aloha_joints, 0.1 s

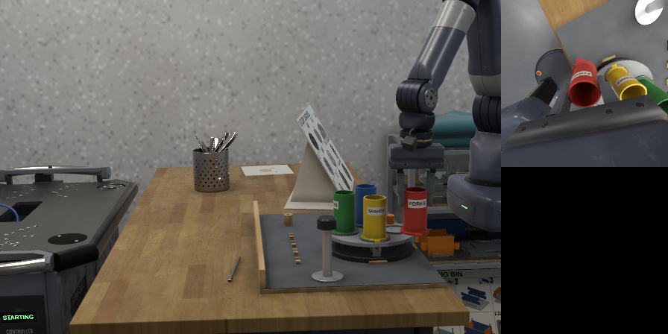R joints -35 26 117 0 37 -48, 317 177 157, 0 0 -100, 99 -14 0, 49. Torso joints 520. Base. Camera 752 1704 534, -5 -98 -19, -100 6 -3
[-0.603, 0.451, 2.040, -0.002, 0.650, -0.831, 0.45, 0.520, 0.000, 0.000, 0.000]

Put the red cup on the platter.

[-0.586, 0.430, 2.070, -0.002, 0.641, -1.004, 0.40, 0.520, 0.000, 0.000, 0.000]
